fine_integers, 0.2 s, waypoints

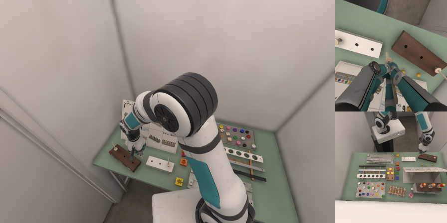R 426 289 148, 0 -1 -100, 88 48 0, 0, tips 0 -8 146, 6 -3 150, 4 6 150, -7 5 151, -9 -3 148. Base. Camera 22 178 878, 69 -10 -72, -14 -99 0
42625,28894,14818,16057,26941,-48,0,0,-822,14644,556,-318,15007,381,569,14965,-670,549,15065,-933,-279,14788,0,0,0

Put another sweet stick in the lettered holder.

45820,38354,14752,16063,26950,40,0,-100,-223,14337,-598,82,14419,-420,-335,14363,377,-651,14244,84,40,14184,15,-6,0
